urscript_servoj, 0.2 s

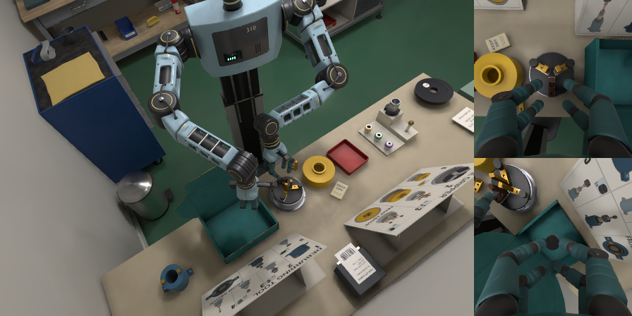R joints 87 22 -96 61 -89 82 -119, 591 -145 252, 0 0 -100, 93 -38 0, 13, tips 18 -15 129, 19 14 130, -19 5 126, -19 -4 127. L joints 54 13 -79 92 -146 92 0, 477 4 164, 34 9 -93, 28 -96 1, 30, tips 19 23 131, 19 -23 131, -19 -23 131, -19 23 131. Torso joints 905. Base. Camera 997 -176 1138, -55 3 -84, 27 95 -15
servoj([1.5111, 0.3807, -1.6698, 1.0566, -1.5616, 1.4316, -2.0771]) # right
rq_move(225) # right
set_thumb([0.018, -0.015, 0.129]) # right
set_index([0.019, 0.014, 0.130]) # right
set_middle([-0.019, 0.005, 0.126]) # right
set_ring([-0.019, -0.004, 0.127]) # right
servoj([0.9342, 0.2262, -1.3770, 1.6010, -2.5563, 1.6063, -0.0048]) # left
rq_move(188) # left
set_thumb([0.019, 0.023, 0.131]) # left
set_index([0.019, -0.023, 0.131]) # left
set_middle([-0.019, -0.023, 0.131]) # left
set_ring([-0.019, 0.023, 0.131]) # left
set_torso([0.905])
set_base([0.000, 0.000, 0.0000])

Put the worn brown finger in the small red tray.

servoj([1.5114, 0.3771, -1.6695, 1.0574, -1.5617, 1.4319, -2.0726]) # right
rq_move(255) # right
set_thumb([0.019, 0.007, 0.119]) # right
set_index([0.020, -0.021, 0.107]) # right
set_middle([-0.019, -0.019, 0.110]) # right
set_ring([-0.019, 0.020, 0.110]) # right
servoj([0.9330, 0.2342, -1.3766, 1.6114, -2.5559, 1.6080, -0.0035]) # left
rq_move(187) # left
set_thumb([0.019, 0.023, 0.132]) # left
